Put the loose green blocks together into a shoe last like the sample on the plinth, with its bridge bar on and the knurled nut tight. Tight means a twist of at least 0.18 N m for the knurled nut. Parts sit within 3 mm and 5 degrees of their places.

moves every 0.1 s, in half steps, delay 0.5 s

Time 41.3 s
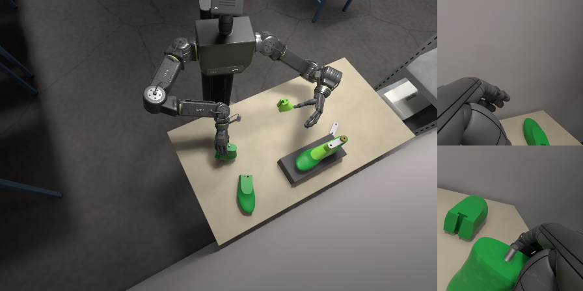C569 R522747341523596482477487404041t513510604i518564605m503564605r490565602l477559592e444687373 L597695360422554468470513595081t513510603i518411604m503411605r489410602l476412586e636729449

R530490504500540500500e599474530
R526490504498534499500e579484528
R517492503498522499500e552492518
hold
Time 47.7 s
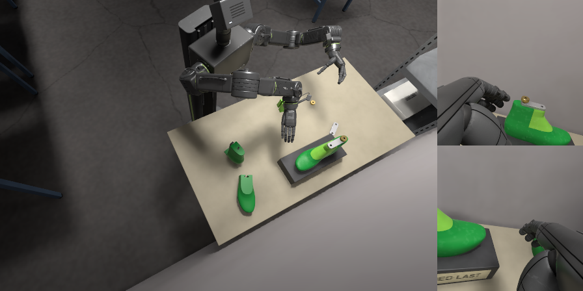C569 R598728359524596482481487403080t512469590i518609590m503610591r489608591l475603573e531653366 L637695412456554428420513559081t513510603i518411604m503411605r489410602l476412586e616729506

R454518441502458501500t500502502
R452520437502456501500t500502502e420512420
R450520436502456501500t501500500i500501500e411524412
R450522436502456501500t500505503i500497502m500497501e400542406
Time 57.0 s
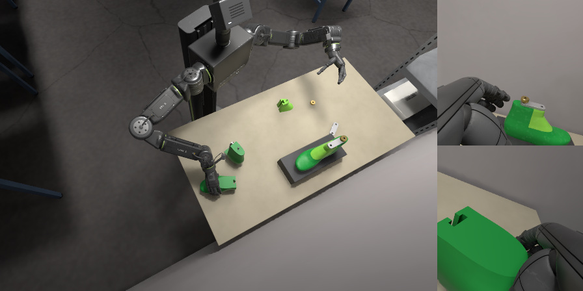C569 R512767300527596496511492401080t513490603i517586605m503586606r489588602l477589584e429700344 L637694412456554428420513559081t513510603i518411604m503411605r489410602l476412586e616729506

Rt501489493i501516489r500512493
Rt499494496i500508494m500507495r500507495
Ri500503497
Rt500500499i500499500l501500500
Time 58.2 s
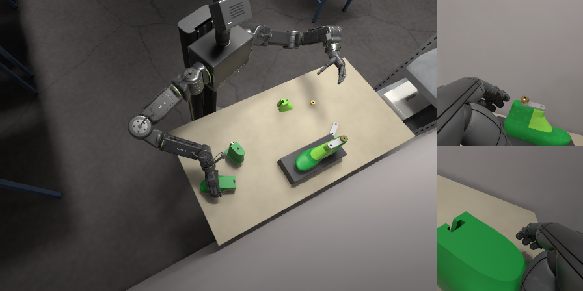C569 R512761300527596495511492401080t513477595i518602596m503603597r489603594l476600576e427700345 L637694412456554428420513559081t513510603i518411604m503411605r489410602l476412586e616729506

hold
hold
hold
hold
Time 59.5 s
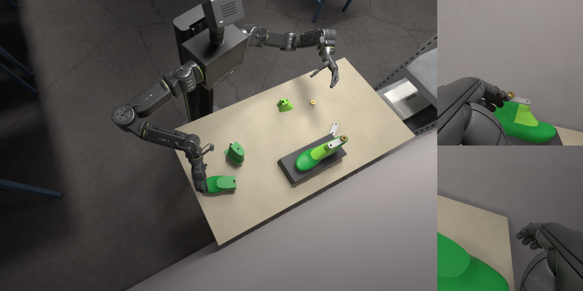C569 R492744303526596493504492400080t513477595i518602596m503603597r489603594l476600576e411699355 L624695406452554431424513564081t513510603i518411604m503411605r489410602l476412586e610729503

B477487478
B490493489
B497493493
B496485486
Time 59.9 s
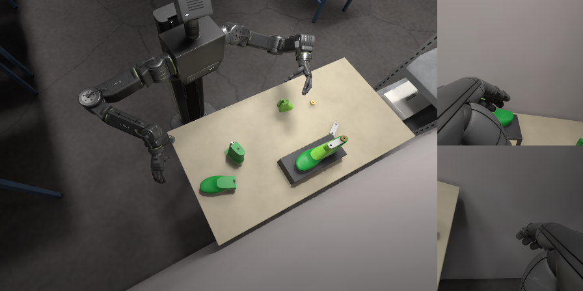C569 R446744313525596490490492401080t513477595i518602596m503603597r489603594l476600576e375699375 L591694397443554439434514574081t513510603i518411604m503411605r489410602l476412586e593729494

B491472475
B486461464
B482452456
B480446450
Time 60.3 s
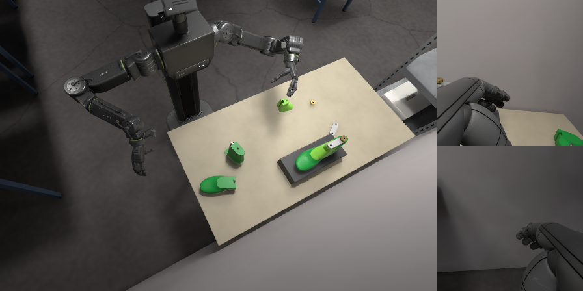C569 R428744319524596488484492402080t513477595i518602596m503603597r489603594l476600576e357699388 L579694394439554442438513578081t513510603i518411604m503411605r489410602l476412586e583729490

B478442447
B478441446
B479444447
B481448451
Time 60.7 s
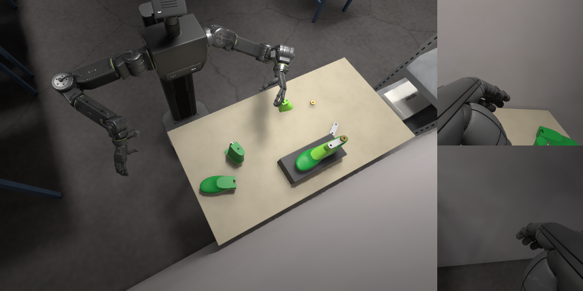C569 R403744320523596486476492403080t513477595i518602596m503603597r489603594l476600576e341699393 L559695381434554448445513583081t513510603i518411604m503411605r489410602l476412586e574729479

B483455458
B487464466
B491475476
B495487488
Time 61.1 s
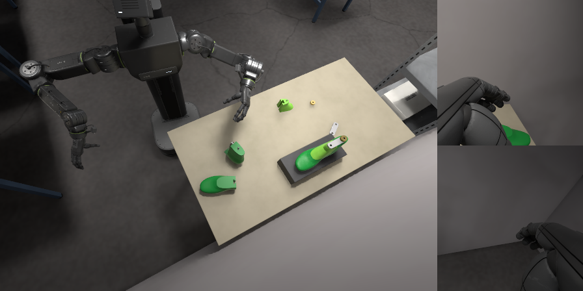C569 R352744327521596483461492408080t513477595i518602596m503603597r489603594l476600576e304699409 L516695363427554459459513590081t513510603i518411604m503411605r489410602l476412586e548729458

hold
hold
hold
hold
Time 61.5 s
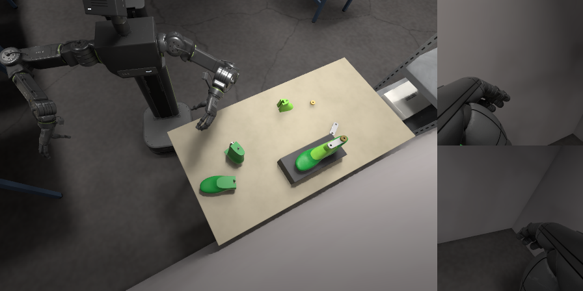C569 R314744339519596480449492414080t513477595i518602596m503603597r489603594l476600576e274699429 L481694354422554468471514595081t513510603i518411604m503411605r489410602l476412586e522729441

hold
hold
hold
hold
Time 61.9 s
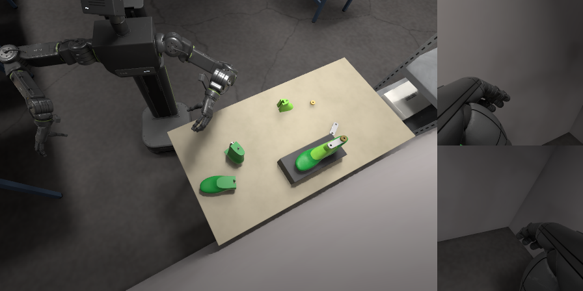C569 R314744339518596480449492414080t513477595i518602596m503603597r489603594l476600576e272699429 L482695353422554469471513595081t513510603i518411604m503411605r489410602l476412586e521729441

hold
hold
hold
Lt500501500i500498500
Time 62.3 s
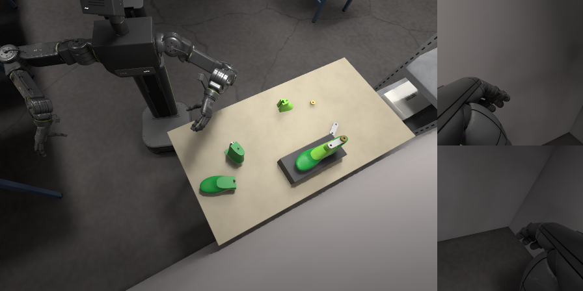C569 R313744339518596480449492414080t513477595i518602596m503603597r489603594l476600576e273699430 L481694353422554469471513595081t513510603i518411604m503411605r489410602l476412586e521729441

Lt500507497i500492496m500495498r500498499
Lt500514493i500488493m500490494r500492496l500496497
Lt499517489i500483489m500483488r500486492l499491493
Lt500514489i500485489r500485490l498485486
Li500489491m500491493l498487488
Lt500504496m500494496r500494495
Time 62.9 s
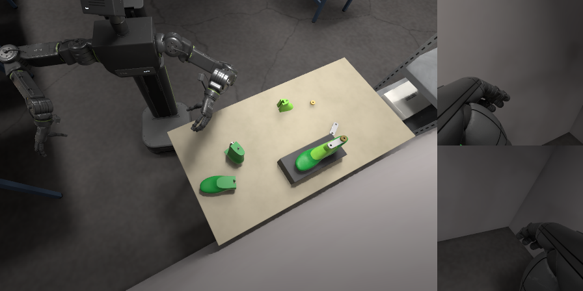C569 R314744339518596480449492414080t513477595i518602596m503603597r489603594l476600576e273699430 L481694353422554469471513595081t513511603i518410604m503410605r489410602l476412586e521729441

Li500497496r500495496
Lt500500499i500500499m500500501r500499499
L504508493501500494500t500496504i500507505m500505504r500506504l501502502
L512522477503502483500i500505504m500506504r500506504e512474500
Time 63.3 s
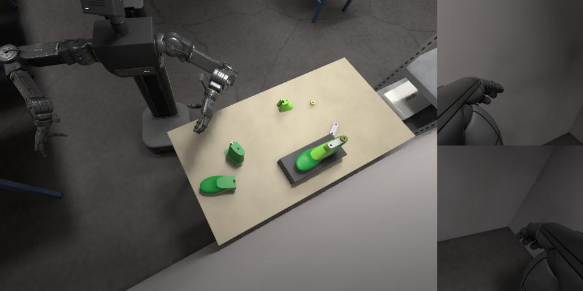C569 R314744339518596480449492414080t513477595i518602596m503603597r489603594l476600576e273699430 L481694353422554469471513595081t512529592i518394595m503394594r489395593l476402578e521729441

L522540460505502473500t500496504i500505504m500506504r500505504e514464492
L535554446508502465500t500497502
L538560441508502460500t500497501r500501501
L535562439507502458500t500498501m501500500
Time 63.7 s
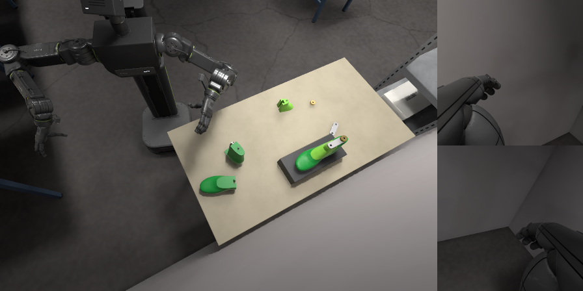C569 R314744339518596480449492414080t513477595i518602596m503603597r489603594l476600576e273699430 L481695353422554469471513595081t512531590i518391591m503390592r489391590l475398574e521729441

L530564439508502456500t500496502i500503502m500502501e495478459
L533568438508500456500t500500501i500501500m500500501e493478458
L535570439508500456500t500498501i500502501m500501500
L536570438508502456500t500501499i500499499m500499499
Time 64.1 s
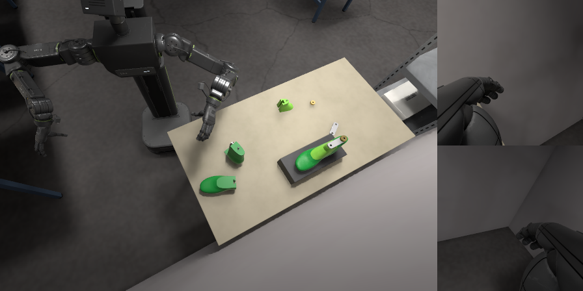C569 R314744339518596480449492414080t513477595i518602596m503603597r489603594l476600576e273699430 L485702346431567472475514596081t512526594i518397596m503397597r489397594l476401577e523724439

L534570434508502456500
L533568435508502456500m500499500
L533568435507502455500i500499500
L531568437507502455500
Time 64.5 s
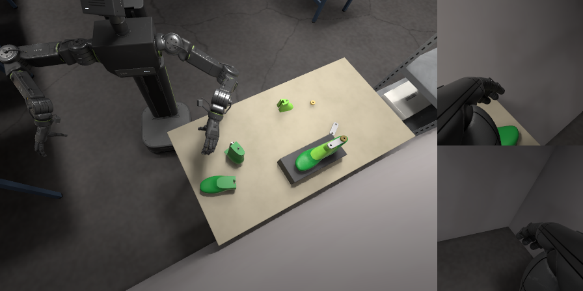C569 R314744339518596480449492414080t513477595i518602596m503603597r489603594l476600576e273699430 L493716333453586478481515597081t512523596i518399596m504398598r489397594l476401577e521721430

L531572437507502455500
L530574436507502455500
L531574434507502455500
L533572435507502455500
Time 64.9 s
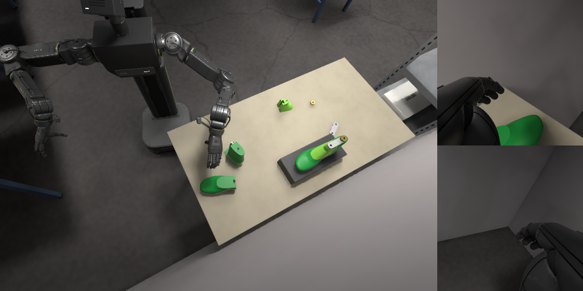C569 R314744339518596480449492414080t513477595i518602596m503603597r489603594l476600576e273699430 L499727323473595483486513598081t512523596i518398596m504397597r489397594l476401577e517721423

L531568442507502458500
L527558448507502462500
L519540465503500472500
L510522483502500482500
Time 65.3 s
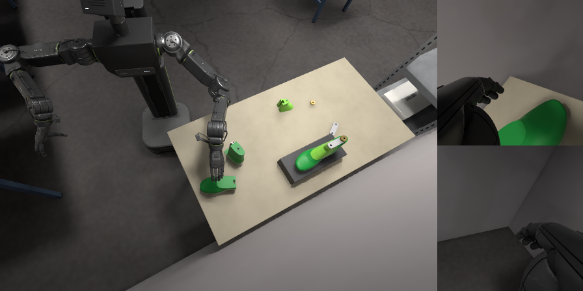C569 R314744339518596480449492414080t513477595i518602596m503603597r489603594l476600576e273699430 L506742310502599489492511599081t512523595i518398596m504397597r489397594l476401577e509721411

hold
hold
hold
L499504502
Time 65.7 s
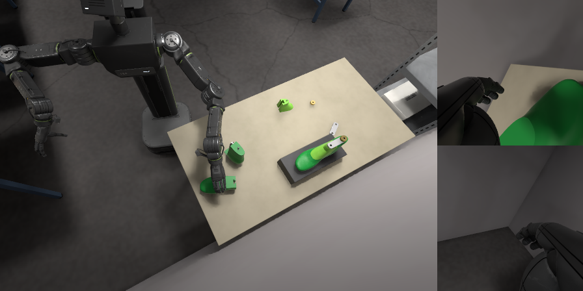C569 R314744339518596480449492414080t513477595i518602596m503603597r489603594l476600576e272699430 L511752302522597493495508600081t512523595i518398596m504397597r489397594l476401577e503721403

L500530500
L500560500499500502500
L502574501
L502570501
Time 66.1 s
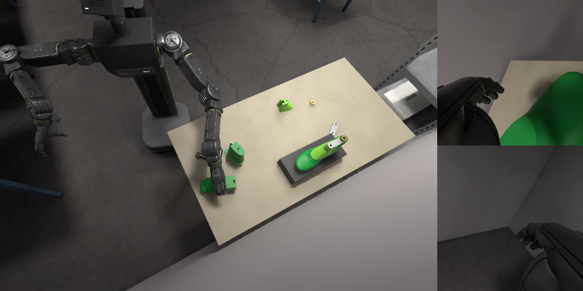C569 R314744339518596480449492414080t513477595i518602596m503603597r489603594l476600576e272699430 L512754300527596493495508600081t512523595i518398596m504397597r489397594l476401577e500721401

L501546503
hold
hold
Lt501498502i500503502m500503502r500503502l500503502
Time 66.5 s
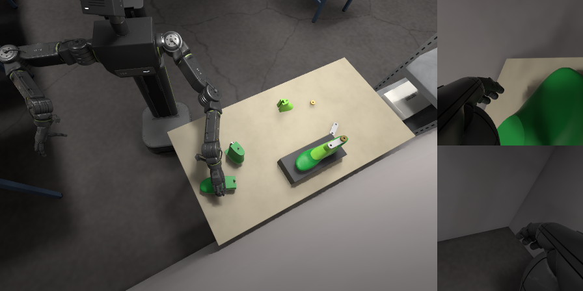C569 R314744339518596480449492414080t513477595i518602596m503603597r489603594l476600576e272699430 L512762300526596493495508600081t512523595i518398596m504397597r489397594l476401577e498724401

Lt501492506i500509506m500509506r500509506l500508506
Lt500488507i500512507m500512507r500513507l500511508
Li500513507m500513506r500513505l500510507
Lt500492503i500513504m500513503r500512503l500510505
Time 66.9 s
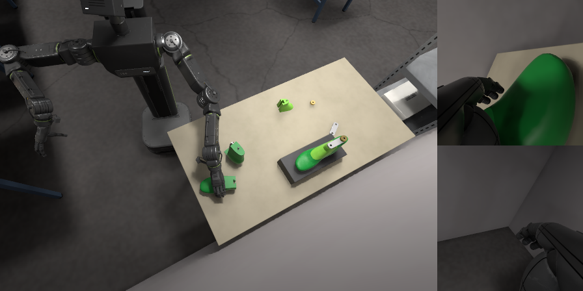C569 R314744339518596480449492414080t513477595i518602596m503603597r489603594l476600576e272699430 L512768300526596493495508600081t512523595i518398596m504397597r489397594l476401577e497726401

Lt500490502i500511502m500511501r500510501l500505502
Lt501500500i500498499m500511500
Lt500490503i500501501m499500500r500501500l500497499
Lt501478504i500507503m500502501r500498500
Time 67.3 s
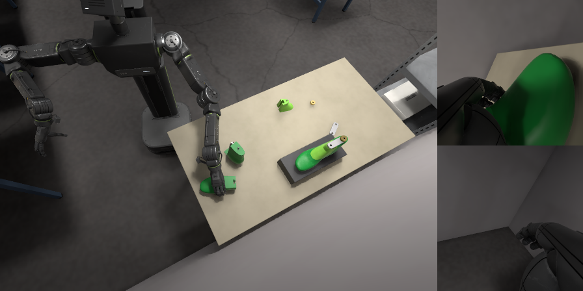C569 R314744339518596480449492414080t513477595i518602596m503603597r489603594l476600576e272699430 L512768300526596493495508600081t512515601i518407602m504407604r489407601l477413586e497726401

Lt501468504i500514504m500505501
Lt501470503
Lt500468503i499520504m500511499r500504500l500503502
L499502502
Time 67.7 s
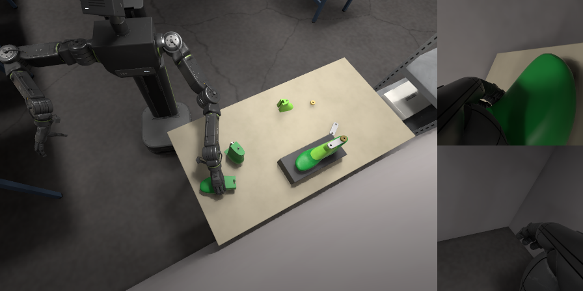C569 R314744339518596480449492414080t513477595i518602596m503603597r489603594l476600576e272699430 L512768300526596493495508600081t512512602i518412604m504417605r489418602l477419589e497726401

L489500514500506500500r500504501
L478500531500512500500t501467503m501510500r500504501
L467500550500518500500l500499500
L457498563500522500500
L453498570500526500500
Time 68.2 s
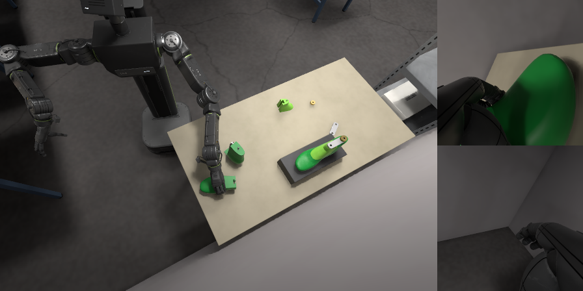C569 R313744339518596480449492414080t513477595i518602596m503603597r489603594l476600576e273699430 L512768300526596493495508600081t512509604i518411604m503416606r489417602l477417589e497726401

L452498571500526500500t501468503m501511500r500503500l500502501
L454498571502526501500
L459498571502528501500
L462498573502528501500
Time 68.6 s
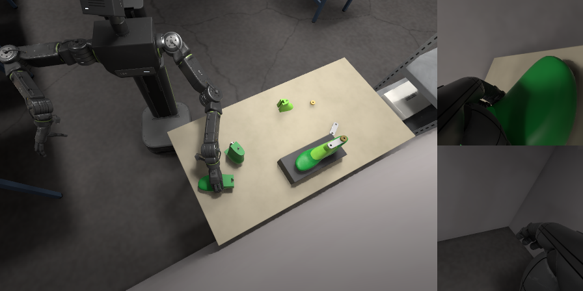C569 R314744339518596480449492414080t513477595i518602596m503603597r489603594l476600576e272699430 L508767305526596491502509600081t512509604i517413605m503416605r489417602l477418589e503729409

L467500576501528503500t499469502i501517503m500512500r501505501l499502501
L475500579501528503500
L481500580502530501500
L489498583502530501500
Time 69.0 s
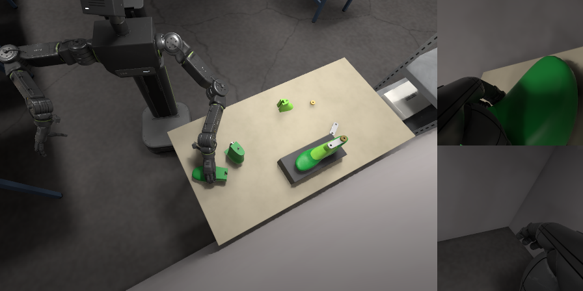C569 R314744339518596480449492414080t513477595i518602596m503603597r489603594l476600576e272699430 L500767315525596487516509598081t513508604i517413605m504416605r489417602l477419589e509731417

L494498586502530501500
L504498585502528501500i500516503r500503500l501500500
L512498584502528501500
L517498583502528501500
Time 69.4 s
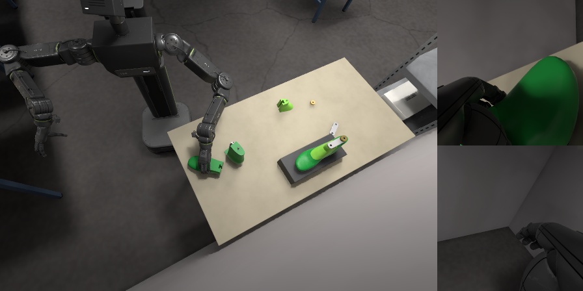C569 R314744339518596480449492414080t513477595i518602596m503603597r489603594l476600576e272699430 L495767328522596483532509594081t513508604i517413605m504416605r489418602l476420590e516730428

L523500582502528501500
L527500582502526501500t499470502r500505501l500501500
L530498582502526501500
L532500581502526501500
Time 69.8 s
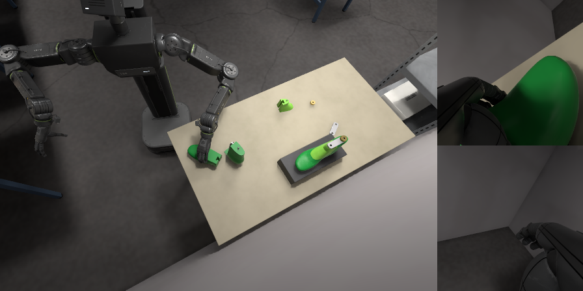C569 R314744339518596480449492414080t513477595i518602596m503603597r489603594l476600576e273699430 L493767343519596479550509586081t512508604i517414605m504416605r490417602l476420590e524722444

L535500578500526500500
L534500568501522498500
L531500557501518498500
L522500537
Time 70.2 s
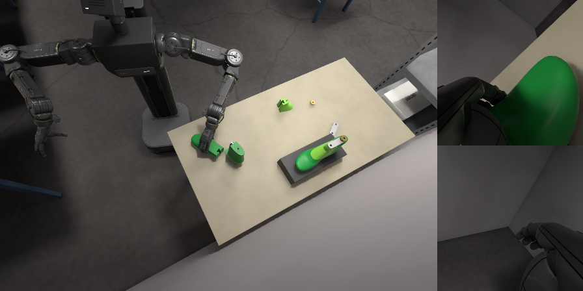C569 R314744339518596480449492414080t513477595i518602596m503603597r489603594l476600576e273699430 L497767357515596476563509577081t512508604i517413605m504416605r489417602l477421590e528710455

L512500519502506501500
hold
hold
hold
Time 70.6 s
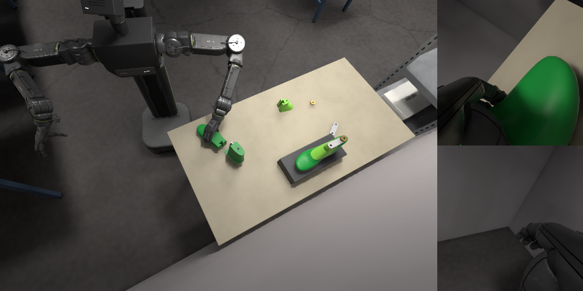C569 R314744339518596480449492414080t513477595i518602596m503603597r489603594l476600576e273699430 L503767370511596474574509567081t512508604i517414605m504416605r489418602l477421590e529697463

Lt499478503i500512503m500509501r500503500
Lt500493501i500504501m500503500r500501500
Lt500501500i500499500m500499500r500499500l500499500
Lt500501500m500499500r500499500l500498500
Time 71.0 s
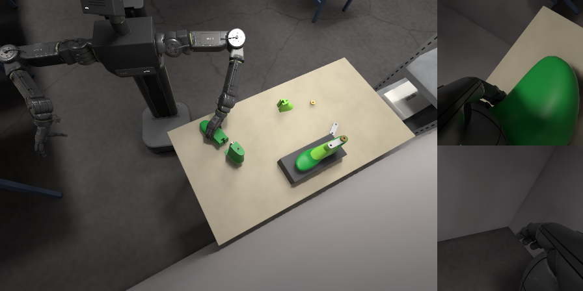C569 R314744339518596480449492414080t513477595i518602596m503603597r489603594l476600576e273699430 L505767373510596474577509564081t512508604i517413605m503416605r489418602l477421590e529695463

Lt500501500i500499500m500498500r500498500l500498499
Lt500501500i500499500m500498500r500497500l500498499
Lt501504498i500497498m500494499r500493499l500495497
Lt501510495i501490494m500489496r500488496l499487492
Lt503513493i501488492m500489494r501485493l499482487
Lt501510494m500490493l499486490
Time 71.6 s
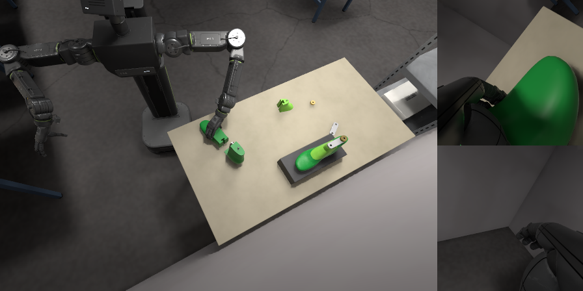C569 R314744339518596480449492414080t513477595i518602596m503603597r489603594l476600576e273699430 L505767373510596475577509564081t512510603i517411604m503414605r489416602l477419589e529695463

Lt499504496i500496497r500493495
hold
L499494502r500499499l499497498
L499474502t500501500
